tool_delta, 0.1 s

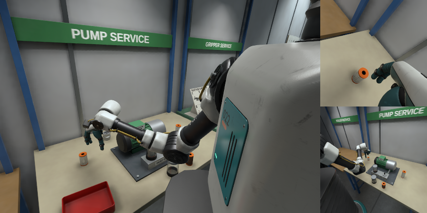R -296 447 636, 0 100 -1, -87 1 50, 75, tips 15 2 125, 23 92 125, 6 92 126, -10 40 66, -22 39 60. Base. Camera 593, 1 35 94, 100 -4 0

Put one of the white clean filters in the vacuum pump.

R505550525499499517501t500499500m500500500r500500500l501500500 B500500500
